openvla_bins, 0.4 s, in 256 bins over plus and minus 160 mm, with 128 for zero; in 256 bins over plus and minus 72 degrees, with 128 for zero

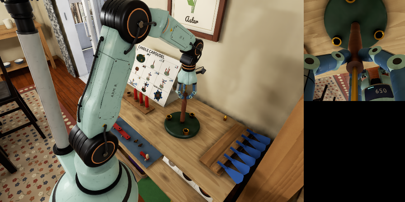R 164 -27 878, 1 78 63, -6 63 -78, 12, tips 0 -14 145, 14 7 146, -11 8 146. Base. Camera 735, -2 -79 -62

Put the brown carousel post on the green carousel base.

128 128 128 128 164 156 31 128 107 140 156 142 148 101 143 148 128 128 128
